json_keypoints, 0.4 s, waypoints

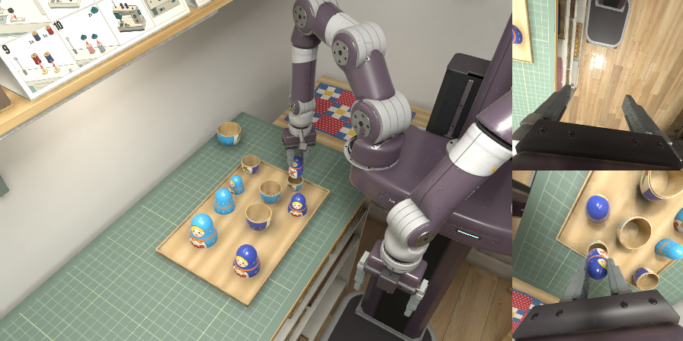R -69 -446 129, 0 1 -100, 71 -70 0, 34. L 347 -29 299, 0 0 -100, 0 100 0, 94. Base. Camera 862 0 1071, -60 -39 -69, -55 84 0
{"right": {"points": [-69.6, -446.6, 248.8, -88.8, -426.8, 128.8, -50.0, -465.0, 128.7]}, "left": {"points": [347.0, -29.4, 418.8, 347.0, 27.8, 298.9, 347.0, -86.2, 298.7]}, "base": [0.0, 0.0, 0.000]}

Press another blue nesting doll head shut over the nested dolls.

{"right": {"points": [-68.1, -446.0, 235.7, -75.4, -438.7, 115.8, -61.2, -452.7, 115.7]}, "left": {"points": [348.3, -29.3, 418.7, 348.0, 28.0, 298.8, 348.0, -86.0, 298.6]}, "base": [0.0, -0.1, 0.000]}
